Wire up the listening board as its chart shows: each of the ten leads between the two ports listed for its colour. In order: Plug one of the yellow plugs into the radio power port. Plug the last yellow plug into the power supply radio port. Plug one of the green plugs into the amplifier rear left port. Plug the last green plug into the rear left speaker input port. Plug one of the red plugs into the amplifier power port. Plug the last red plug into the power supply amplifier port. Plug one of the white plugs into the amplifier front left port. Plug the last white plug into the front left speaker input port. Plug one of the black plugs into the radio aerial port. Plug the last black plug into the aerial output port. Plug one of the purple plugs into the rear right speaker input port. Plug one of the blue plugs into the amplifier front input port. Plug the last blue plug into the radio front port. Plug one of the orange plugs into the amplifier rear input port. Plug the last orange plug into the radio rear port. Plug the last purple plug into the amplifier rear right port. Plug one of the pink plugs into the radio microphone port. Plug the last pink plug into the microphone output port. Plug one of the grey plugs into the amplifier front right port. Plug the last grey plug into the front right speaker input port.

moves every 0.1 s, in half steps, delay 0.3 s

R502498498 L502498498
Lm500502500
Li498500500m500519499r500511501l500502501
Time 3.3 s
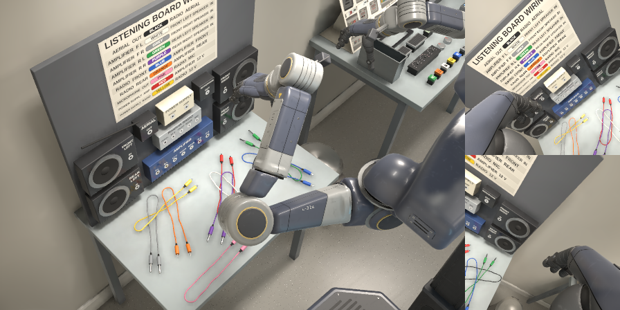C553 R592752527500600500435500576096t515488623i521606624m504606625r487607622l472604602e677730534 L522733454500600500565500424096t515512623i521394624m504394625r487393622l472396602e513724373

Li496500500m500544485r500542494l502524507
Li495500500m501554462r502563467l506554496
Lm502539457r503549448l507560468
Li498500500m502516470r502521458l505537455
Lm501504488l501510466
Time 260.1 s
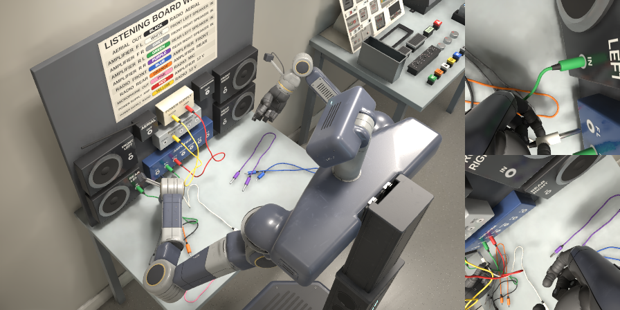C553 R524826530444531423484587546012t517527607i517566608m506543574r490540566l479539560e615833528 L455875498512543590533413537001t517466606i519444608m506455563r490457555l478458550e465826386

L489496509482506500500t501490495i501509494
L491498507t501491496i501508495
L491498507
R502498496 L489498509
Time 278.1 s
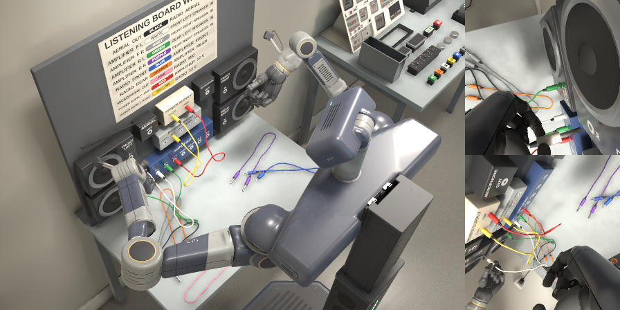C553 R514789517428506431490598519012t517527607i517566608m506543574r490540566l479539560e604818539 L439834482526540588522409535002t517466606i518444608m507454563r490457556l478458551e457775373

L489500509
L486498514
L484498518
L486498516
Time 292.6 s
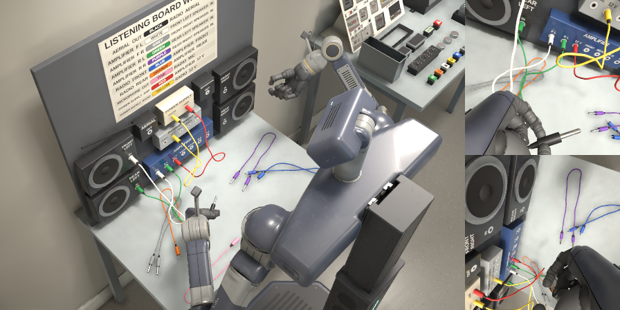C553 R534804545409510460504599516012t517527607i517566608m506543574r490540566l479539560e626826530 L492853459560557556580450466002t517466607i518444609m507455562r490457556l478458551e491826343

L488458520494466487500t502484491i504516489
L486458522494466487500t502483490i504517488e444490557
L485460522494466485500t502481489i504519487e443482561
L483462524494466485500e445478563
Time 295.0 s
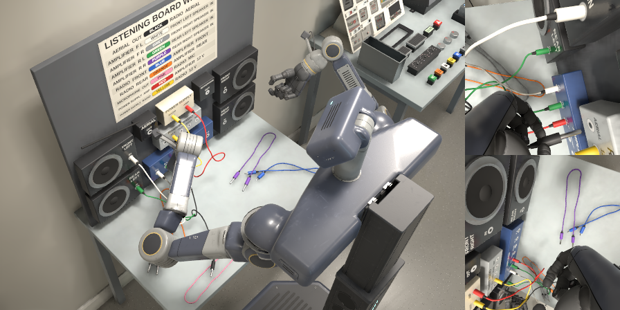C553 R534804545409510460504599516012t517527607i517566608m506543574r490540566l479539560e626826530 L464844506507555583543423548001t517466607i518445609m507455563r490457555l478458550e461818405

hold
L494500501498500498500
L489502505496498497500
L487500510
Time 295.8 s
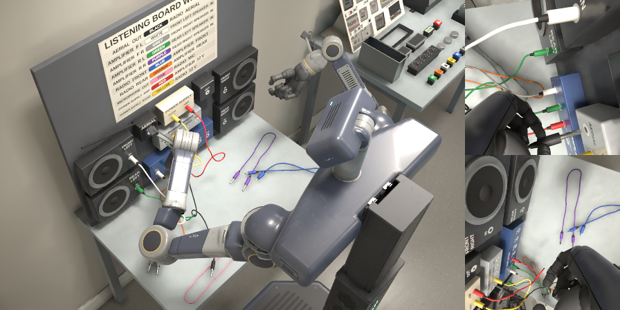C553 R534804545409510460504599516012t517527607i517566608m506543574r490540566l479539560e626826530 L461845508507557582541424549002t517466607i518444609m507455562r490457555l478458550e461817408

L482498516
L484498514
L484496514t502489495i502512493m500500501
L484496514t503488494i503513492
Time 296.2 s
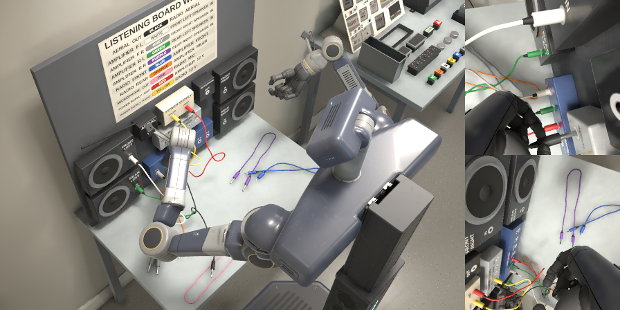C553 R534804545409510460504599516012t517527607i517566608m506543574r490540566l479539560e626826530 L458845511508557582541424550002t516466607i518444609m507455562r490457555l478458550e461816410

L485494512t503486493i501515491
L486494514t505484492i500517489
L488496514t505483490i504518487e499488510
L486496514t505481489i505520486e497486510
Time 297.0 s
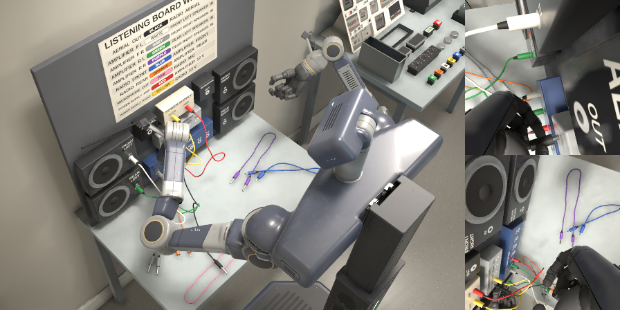C553 R534804544409510460504599516012t517527607i517566608m506543574r490540566l479539560e626826530 L454844515508557582541424550001t515465606i518444610m507455563r490457555l478458550e461814413

hold
hold
L493496505
L491496507
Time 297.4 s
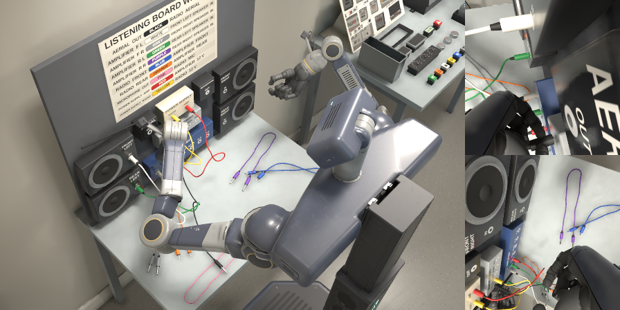C553 R534804545409510460504599516012t517527607i517566608m506543574r490540566l479539560e626826530 L454844515508557582541424550001t515465606i518444610m507455563r490457555l478458550e461813413

L491494507
L493490507
L491488507
L489486505
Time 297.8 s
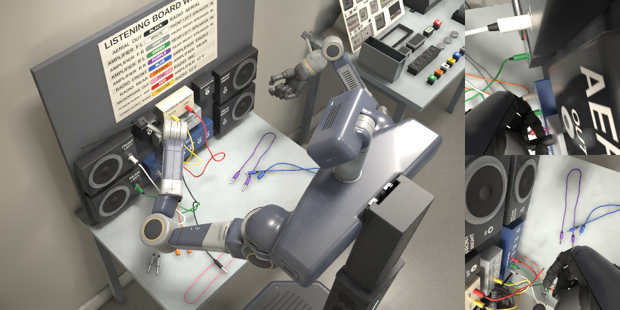C553 R534804545409510460504599516012t517527607i517566608m506543574r490540566l479539560e626826530 L453844516508557581541424550001t515465606i518444610m507455563r490457555l478458550e461813414

hold
L489488507502500502500
L491492509
L493496513
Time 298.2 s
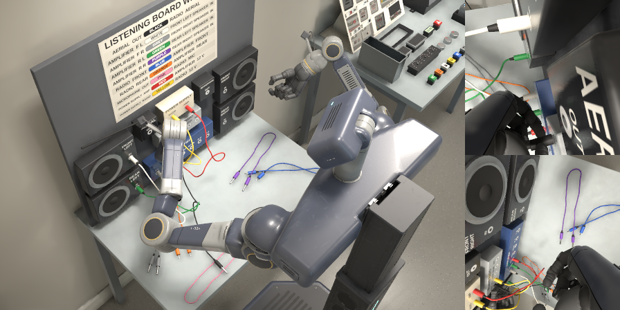C553 R534804545409510460504599516012t517527607i517566608m506543574r490540566l479539560e626826530 L453844516508558581541424550000t515464606i518443610m507455563r490457555l478458550e461813414

L493498513
hold
L489496511
L489494509
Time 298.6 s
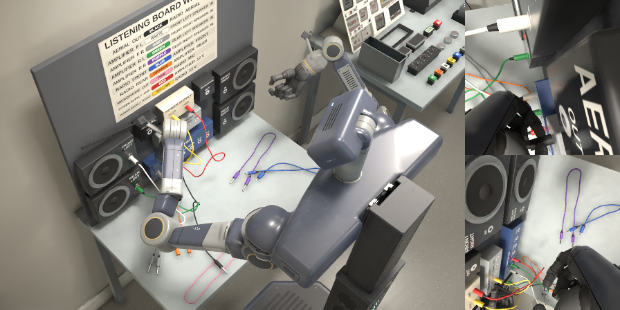C553 R534804544409510460504599516012t517527607i517566608m506543574r490540566l479539560e626826530 L453844516508558581541424550000t514464606i518443610m507455563r490457555l478458550e461813415

hold
L487494512
hold
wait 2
L493494507
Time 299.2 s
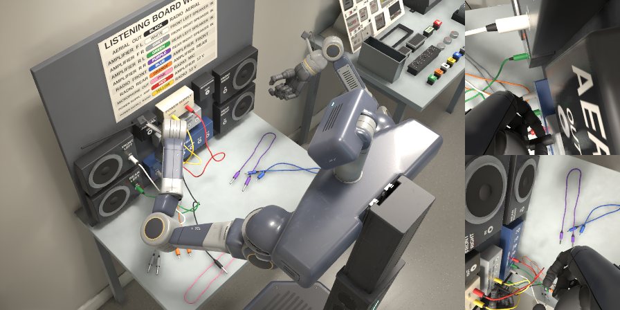C553 R535804544409510460503599516012t517527607i517566608m506543574r490540566l479539560e626826530 L453844516508558581541424550000t514464606i518443610m507455563r490457555l478458550e461813415

L496496502
L498496500
L502498498
L505498493
L507498493
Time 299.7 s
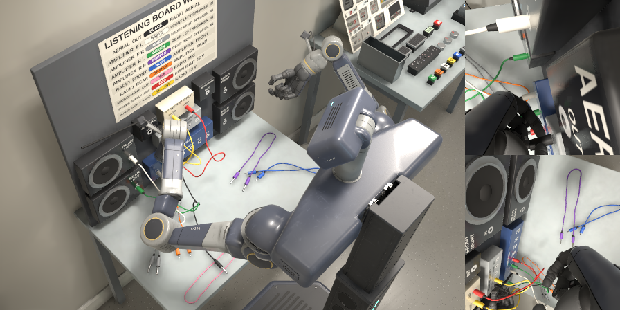C553 R534804545409510460504599516012t517527607i517566608m506543574r490540566l479539560e626826530 L453844516508558581541424550000t514464606i518443610m507455563r490457555l478458550e461813414

L507498493
hold
hold
Lr500500501l500501500
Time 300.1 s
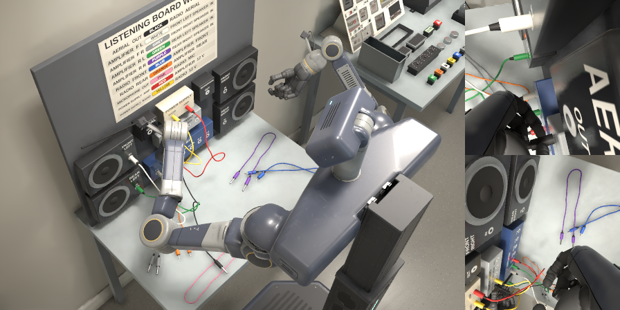C553 R534805545409510460504599516012t517527607i517566608m506543574r490540566l479539560e626826530 L454844516507557582541424550001t516465606i518443610m507455563r490457555l478458550e461814413

Lt503487493i503513490m500501502r500501502l500501502
Lt502498497i501501495m499502507r500501504l501503504
Lt501506500i499491498m499500508r500502508l500501505
Lt501507500i499490498m500500506r500501505l501502507
Lt500508502i499491500m500500505
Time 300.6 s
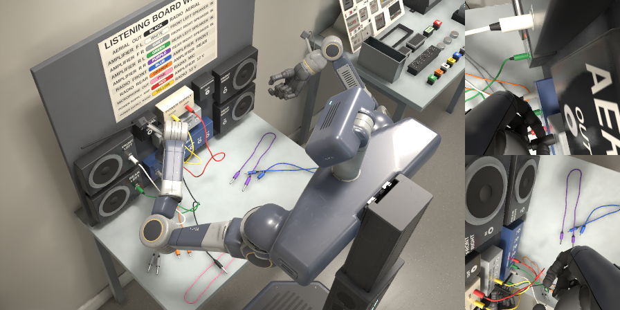C553 R534805545409510460504599516012t517527607i517566608m506543574r490540566l479539560e626826530 L454844515508557582541424550000t517465606i519443609m507456566r490458558l478459553e461814413

Lt500504500i499497500r500500502
Lt500501500
Lr500500502
Li500501500
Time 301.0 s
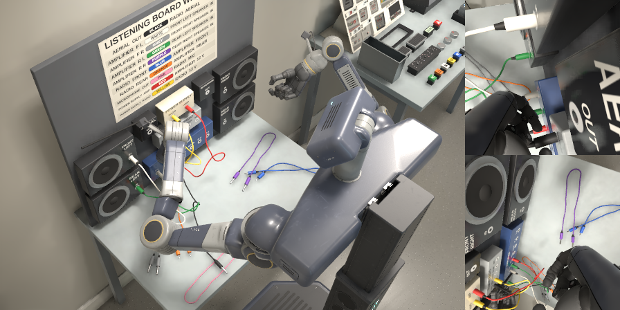C553 R534804545409510460504599516012t517527607i517566608m506543574r490540566l479539560e626826529 L454844515508557582541424550013t518472607i518433607m506456573r490459563l479461559e461814413

L500496496r500501501
L499488488
L495476476
L492462463500502500500e489484473
L493452455500506502500e486480465
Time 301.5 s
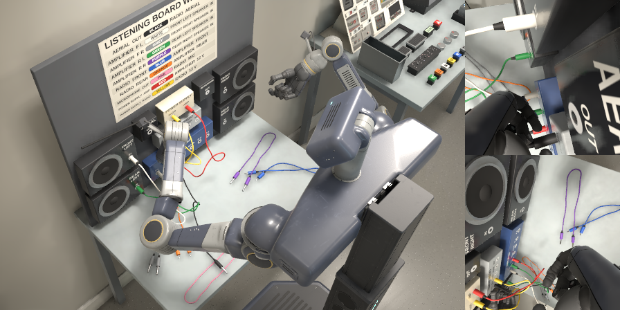C553 R534804545409510460504599516012t517527607i517566608m506543574r490540566l479539560e626826530 L454844515508557582541424550013t518473607i517433608m506456574r490459565l479461560e461814413

L495456454501518506500e487486459
L497464460503530510500e491494457
L501468462503536510500e493494455
L505472461503536510500
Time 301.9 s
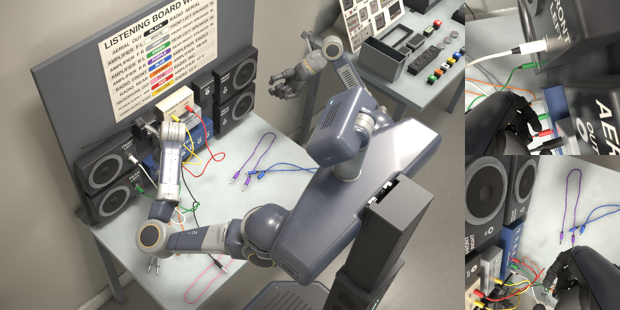C553 R534804545409510460504599516012t517527607i517566608m506543574r490540566l479539560e626826529 L453835507510557581544424548013t518473607i517434608m506456574r490460566l479461560e458811405

L509476461505536511500
L513478460505536511500
L518482462503536512500
L524486463503538512500
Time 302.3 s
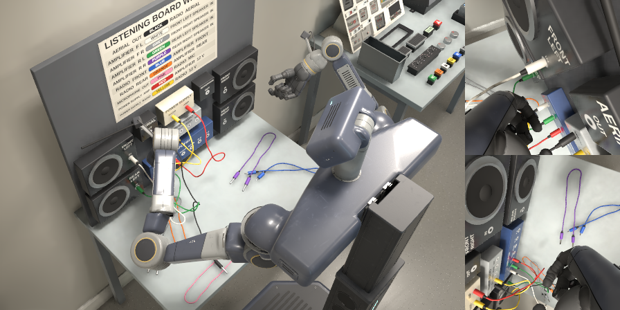C553 R534804545409510460504599516012t517527607i517566608m506543574r490540566l479539560e626826530 L454829498526557578561427532013t518473607i517434608m506456574r490460566l479461560e457811395

L528492464503538512500e505506461
L530498464503536510500e508508463
L530504464503536510500e510514465
L528506464503536512500e512518466
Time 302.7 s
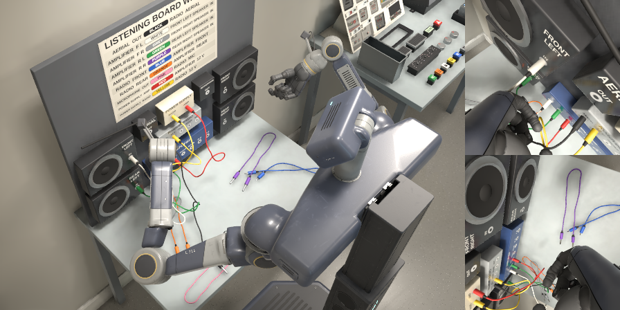C553 R534804545409510460504599516012t517527607i517566608m506543574r490540566l479539560e626826530 L458826491540558571572432514013t518473607i517434608m506456574r490460566l479461560e458812388

L526510465503536512500e514518466
L526514465505536511500e516518468
L524516465503538512500
L522518463503538512500
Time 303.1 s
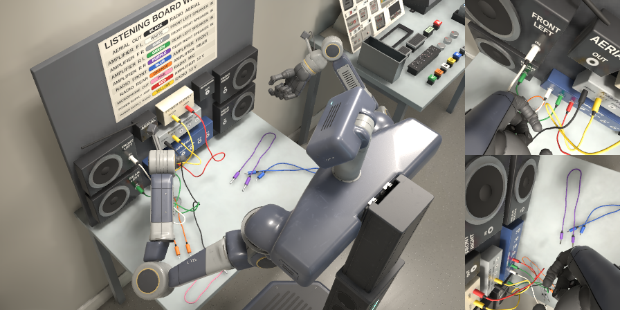C553 R534804545409510460504599516012t517527607i517566608m506543574r490540566l479539560e626826530 L466827482555560558579439489013t518473607i517434608m506456574r490460566l479461560e461816378

L522520463503536510500
L522520465503536510500
L520522465503536512500
L518524466503536512500
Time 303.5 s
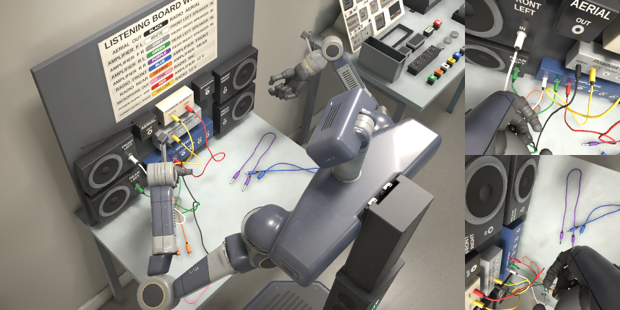C553 R534804545409510460504599516012t517527607i517566608m506543574r490540566l479539560e626826530 L470830475563564545578446468013t518473607i517434608m506456574r490460566l479461560e464819373

L518524466503538512500e517510478
L516524466503538512500e515508478
L516526466503536512500e516512482
L516526466503536512500e516512484
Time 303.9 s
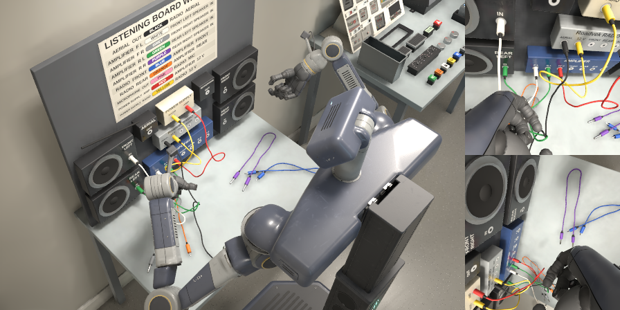C553 R534804545409510460504599516012t517527607i517566608m506543574r490540566l479539560e626826530 L475835467568568529570453446013t518473607i517434608m506456574r490460566l479461560e469824368

L516526466503538512500
L514526466503536512500
L514528468503536512500
L516528468505536511500
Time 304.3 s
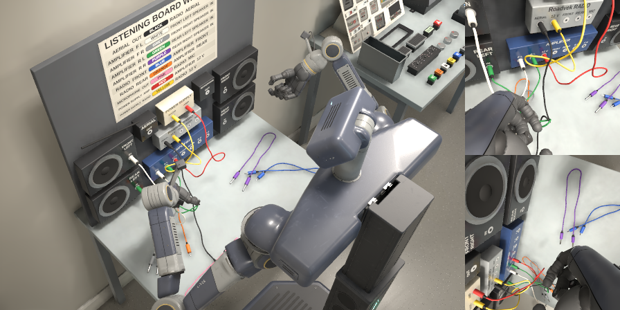C553 R534804545409510460504599516012t517527607i517566608m506543574r490540566l479539560e626826530 L478841459567573512556461427013t518473607i517434608m506456574r490460566l479461560e472826363

L516530468509536505500
L514530468514536500500
L512530468518534498500
L513530470518534498500e527518487
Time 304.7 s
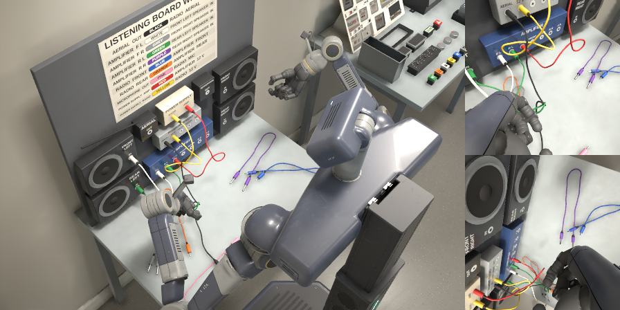C553 R534804545409510460504599516012t517527607i517566608m506543574r490540566l479539560e626826529 L481848452561579496537467413013t518473607i517434608m506456574r490460566l479461560e476829360

L515532472516534498500
L513534472516534498500
L513534472518534498500
L513536474518534498500
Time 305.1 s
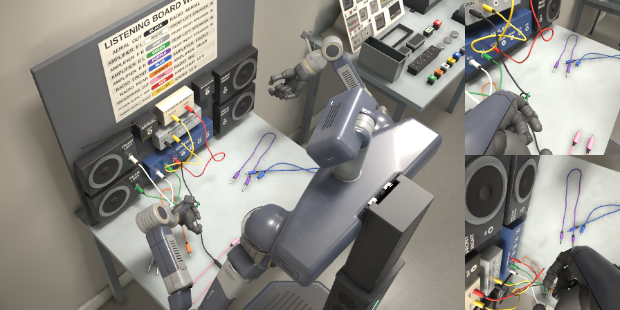C553 R534804545409510460504599516012t517527607i517566608m506543574r490540566l479539560e626826529 L484855445560579490512478403013t518473607i517434608m506456574r490460566l479461560e483834357

L511538476516536498500
L510538479516536498500
L508540485518534498500
L507542489518534498500
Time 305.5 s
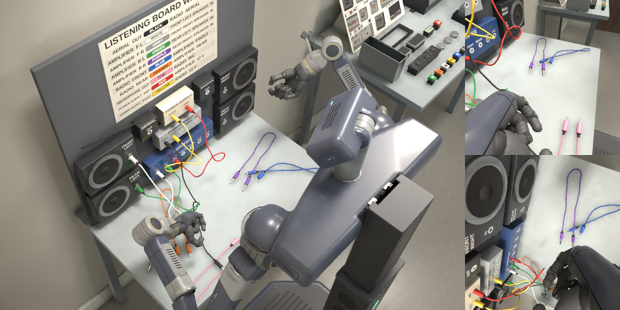C553 R534804545409510460504599516012t517527607i517566608m506543574r490540566l479539560e626826530 L487864439558580484483493402013t518473607i517434608m506456574r490460566l479461560e489838357

L505544493516534498500e484502520
L502546496516534498500e481500524
L500546498518534500500e479500529
L502546500518534500500
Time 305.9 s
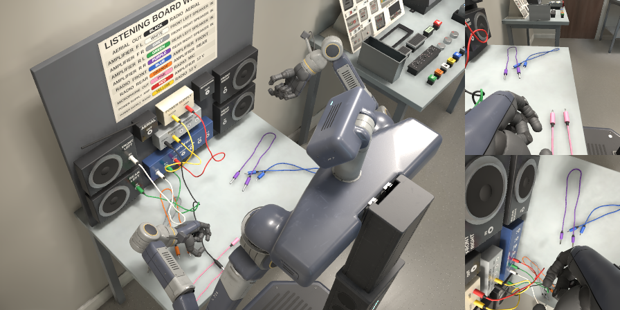C553 R534804545409510460504599516012t517527607i517566608m506543574r490540566l479539560e626826530 L488873436555581480458506410013t518473607i517434608m506456574r490460566l479461560e488840361

L502550500516530498500
L502550500512526499500
L502530498
L500510498502504502500
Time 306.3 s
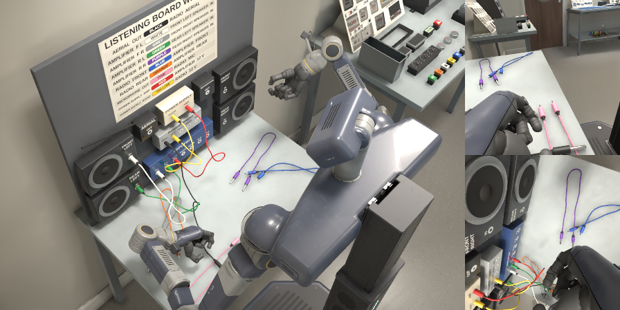C553 R534804545409510460504599516012t517527607i517566608m506543574r490540566l479539560e626826530 L488882435550583477439516423013t518473607i517434608m506456574r490460566l479461560e485840365

L500500498
hold
L506500499
L526510499497502504500
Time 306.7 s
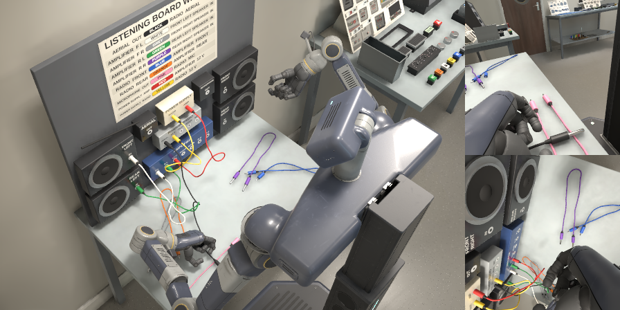C553 R534804545409510460504599516012t517527607i517566608m506543574r490540566l479539560e626826529 L488889435548584476430520432013t518473607i517434608m506456574r490460566l479461560e483841369

L548522498491506509500
L548528496489506511500
L536528498491504511500
L522526497
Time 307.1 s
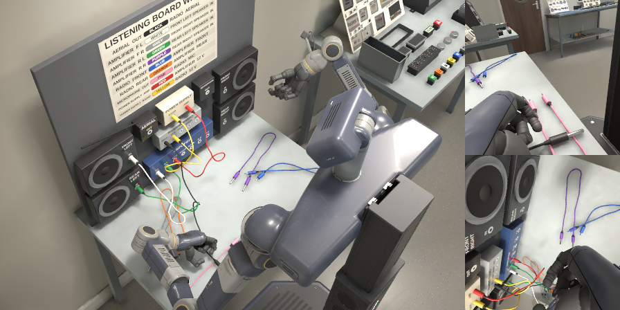C553 R534804545409510460504599516012t517527607i517566608m506543574r490540566l479539560e626826529 L492891435546585474429517432013t518473607i517434608m506456574r490460566l479461560e486843369

L512524497498502502500e500502502
L506520497
L500516500
hold
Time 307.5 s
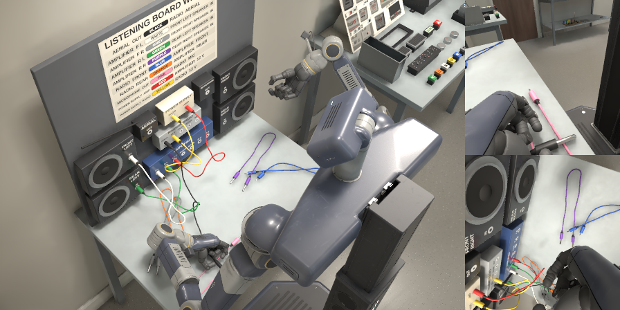C553 R534804545409510460504599516012t517527607i517566608m506543574r490540566l479539560e626826529 L498896435540586468426509433013t518473607i517434608m506456574r490460566l479461560e488844368

L502502498
hold
hold
Lt499500500
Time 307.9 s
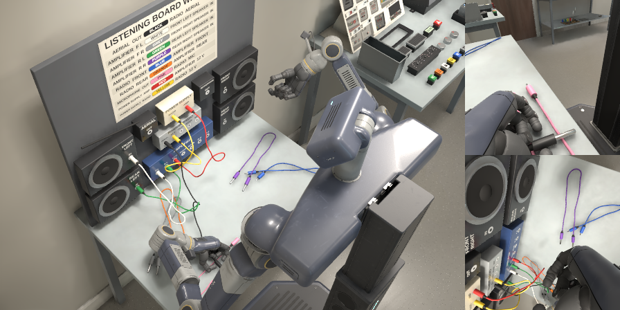C553 R534804545409510460504599516012t517527607i517566608m506543574r490540566l479539560e626826530 L499900435539586467426509434013t518473607i517434608m506456574r490460566l479461560e488845369

Lt499496500i500504500
Lt500495500i501505500
Li501505500
Li501505500
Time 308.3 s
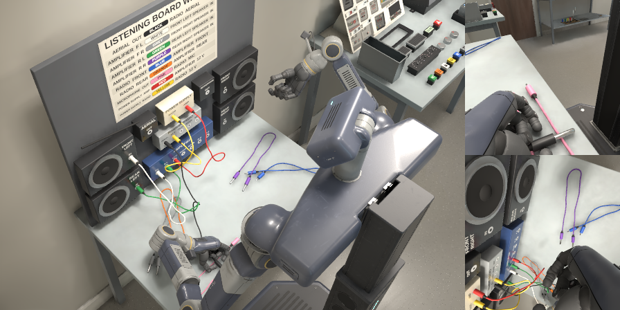C553 R534804545409510460504599516012t517527607i517566608m506543574r490540566l479539560e626826530 L499900435539586467426509434013t518473606i517434608m506456574r490460566l479461560e488845369

Li500505500
Lt499498500i500505500
Lt499497500i500505500
Lt500498498i501503498
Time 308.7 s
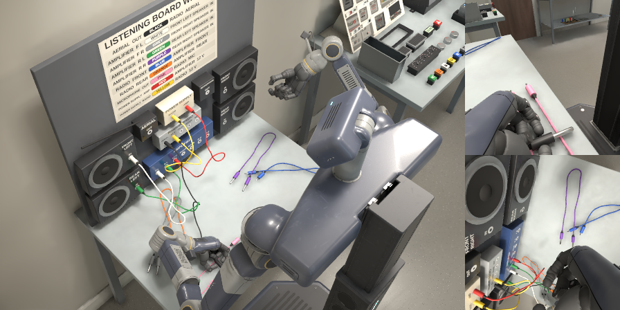C553 R534804545409510460504599516012t517527607i517566608m506543574r490540566l479539560e626826530 L499900435539586467426509434005t518468606i518439608m506456574r490460566l479461560e488845369

Lt501490495i502510494m500500498r500499498l500499498
Lt502484491i504515490m500500497r500500497l501500497
Lt501487494i502513493m500500497r500500497l501500497
L500500498t501492497i502508496m500500497r500500497l501499497
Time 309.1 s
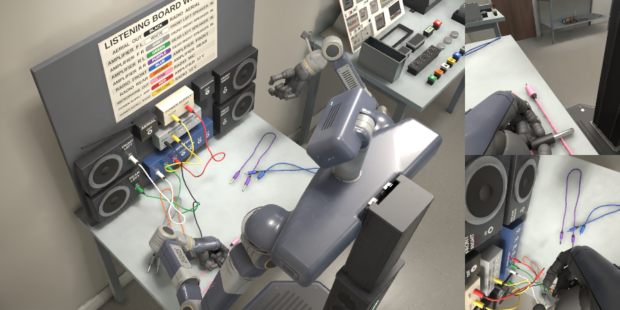C553 R534804545409510460504599516012t517527607i517566608m506543574r490540566l479539560e626826530 L499900435540586467426509434002t518467607i518443608m506456574r490460566l479461560e488845369

Li501508496m500500497r500500497l501500497
Lm500500497r500500497l500500498
Lm500500497r500500497l500500498
hold
